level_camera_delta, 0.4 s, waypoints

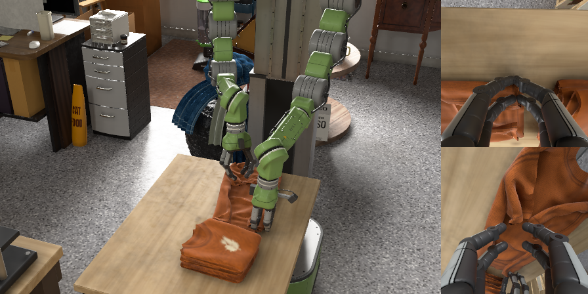R 68 962 1474, 7 98 -19, 95 0 32, 25, tips 19 -21 147, 18 21 147, -18 21 147, -18 -20 147. L 134 1001 1253, -5 100 1, -33 0 -94, 0, tips 19 3 147, 18 -6 148, -18 -4 145, -18 11 147. Base. Camera 1024, 0 50 86, 100 -1 0

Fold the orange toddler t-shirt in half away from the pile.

R501506503500500500501t500500500i500500500m500499500r500500500 Lt500471481i500540471m500534476r500462475
